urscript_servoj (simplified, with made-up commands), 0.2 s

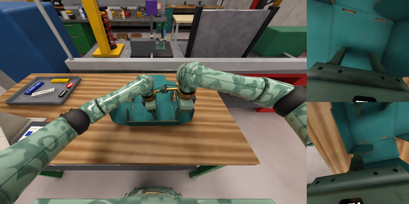R joints 85 34 -82 110 119 -116 23, 438 -122 95, -1 0 -100, 100 1 -1, 0. L joints 65 10 -64 80 95 -106 4, 504 -13 17, 1 -25 -97, -100 -2 0, 69. Torso joints 323. Base. Head 0 48. Camera 149 0 497, 67 0 -75, 0 -100 0
right: servoj([1.4790, 0.5911, -1.4269, 1.9142, 2.0855, -2.0285, 0.3960])
right: rq_move(255)
left: servoj([1.1289, 0.1816, -1.1253, 1.3992, 1.6619, -1.8564, 0.0725])
left: rq_move(94)
set_torso([0.323])
set_base([0.000, 0.000, 0.0000])
set_head([0.0008, 0.8432])

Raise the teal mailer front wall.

right: servoj([1.4524, 0.5621, -1.4103, 1.8176, 2.0435, -2.0202, 0.3195])
left: servoj([1.1163, 0.1790, -1.1281, 1.3900, 1.6436, -1.8426, 0.0586])
left: rq_move(93)
set_base([0.000, 0.000, -0.0001])
